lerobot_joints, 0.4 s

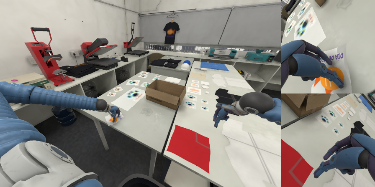R joints 86 54 -84 125 -119 76 -109, 619 -159 202, -9 9 -99, 99 9 -8, 17, tips 17 18 144, 15 67 142, 6 33 80, -9 31 70. L joints 13 98 -43 129 39 -39 65, 469 521 16, -4 0 -100, -100 -3 4, 27, tips 16 -11 144, 15 -71 142, 6 -34 80, -9 -32 70. Torso joints 421. Camera 77 46 649, 73 41 -54, 49 -87 -1
{"right_j1.pos": 86.1, "right_j2.pos": 53.6, "right_j3.pos": -84.5, "right_j4.pos": 125.0, "right_j5.pos": -119.3, "right_j6.pos": 76.1, "right_j7.pos": -109.0, "right_grip.pos": 14, "right_thumb_x.pos": 16.9, "right_thumb_y.pos": 18.4, "right_thumb_z.pos": 144.5, "right_index_x.pos": 15.1, "right_index_y.pos": 66.8, "right_index_z.pos": 142.1, "right_middle_x.pos": 6.3, "right_middle_y.pos": 33.4, "right_middle_z.pos": 80.3, "right_ring_x.pos": -8.7, "right_ring_y.pos": 31.1, "right_ring_z.pos": 70.4, "left_j1.pos": 12.7, "left_j2.pos": 98.0, "left_j3.pos": -43.1, "left_j4.pos": 129.2, "left_j5.pos": 39.2, "left_j6.pos": -39.3, "left_j7.pos": 65.2, "left_grip.pos": 23, "left_thumb_x.pos": 15.5, "left_thumb_y.pos": -11.1, "left_thumb_z.pos": 144.2, "left_index_x.pos": 15.4, "left_index_y.pos": -71.2, "left_index_z.pos": 141.8, "left_middle_x.pos": 6.0, "left_middle_y.pos": -34.4, "left_middle_z.pos": 80.3, "left_ring_x.pos": -8.6, "left_ring_y.pos": -31.8, "left_ring_z.pos": 70.5, "t1.pos": 420.6}

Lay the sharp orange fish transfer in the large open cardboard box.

{"right_j1.pos": 86.1, "right_j2.pos": 53.6, "right_j3.pos": -84.5, "right_j4.pos": 125.1, "right_j5.pos": -119.3, "right_j6.pos": 76.1, "right_j7.pos": -109.0, "right_grip.pos": 16, "right_thumb_x.pos": 15.0, "right_thumb_y.pos": 15.7, "right_thumb_z.pos": 143.9, "right_index_x.pos": 15.0, "right_index_y.pos": 66.7, "right_index_z.pos": 142.7, "right_middle_x.pos": 6.6, "right_middle_y.pos": 34.7, "right_middle_z.pos": 80.8, "right_ring_x.pos": -8.7, "right_ring_y.pos": 31.1, "right_ring_z.pos": 70.5, "left_j1.pos": 13.2, "left_j2.pos": 99.6, "left_j3.pos": -42.2, "left_j4.pos": 130.2, "left_j5.pos": 42.1, "left_j6.pos": -39.6, "left_j7.pos": 64.0, "left_grip.pos": 23, "left_thumb_x.pos": 14.4, "left_thumb_y.pos": -10.4, "left_thumb_z.pos": 143.3, "left_index_x.pos": 14.8, "left_index_y.pos": -71.7, "left_index_z.pos": 142.0, "left_middle_x.pos": 6.3, "left_middle_y.pos": -34.0, "left_middle_z.pos": 80.1, "left_ring_x.pos": -8.6, "left_ring_y.pos": -31.2, "left_ring_z.pos": 70.5, "t1.pos": 420.6}
